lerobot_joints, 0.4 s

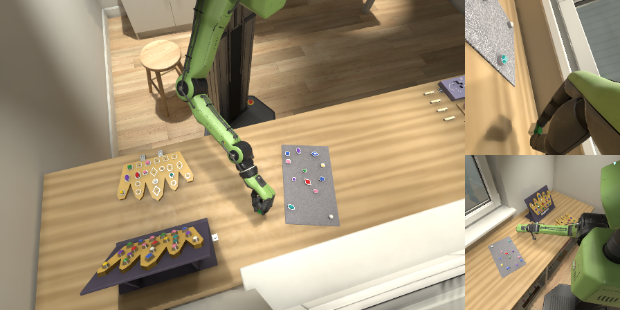R joints -2 36 83 -21 -1, 535 -475 57, 39 -54 -74, 92 26 29, 5, tips 15 32 124, 16 59 126, 7 45 64, -10 43 57. Torso joints 727. Base. Camera 579 -661 882, -29 30 -91, 71 71 0
{"j1.pos": -2.4, "j2.pos": 36.2, "j3.pos": 82.8, "j4.pos": -20.9, "j5.pos": -1.0, "grip.pos": 5, "thumb_x.pos": 15.5, "thumb_y.pos": 31.7, "thumb_z.pos": 124.0, "index_x.pos": 15.7, "index_y.pos": 58.7, "index_z.pos": 125.7, "middle_x.pos": 6.7, "middle_y.pos": 44.8, "middle_z.pos": 64.2, "ring_x.pos": -9.8, "ring_y.pos": 42.5, "ring_z.pos": 57.0, "t1.pos": 726.9, "forward.pos": 0.0, "left.pos": 0.0, "turn_left.pos": 0.0}

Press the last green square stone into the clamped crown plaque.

{"j1.pos": -18.5, "j2.pos": 51.7, "j3.pos": 79.5, "j4.pos": 3.2, "j5.pos": 11.6, "grip.pos": 0, "thumb_x.pos": 16.5, "thumb_y.pos": 41.7, "thumb_z.pos": 121.1, "index_x.pos": 17.3, "index_y.pos": 49.6, "index_z.pos": 122.6, "middle_x.pos": 6.7, "middle_y.pos": 44.6, "middle_z.pos": 62.8, "ring_x.pos": -9.8, "ring_y.pos": 42.8, "ring_z.pos": 56.0, "t1.pos": 726.9, "forward.pos": 0.1, "left.pos": -0.1, "turn_left.pos": 0.0}
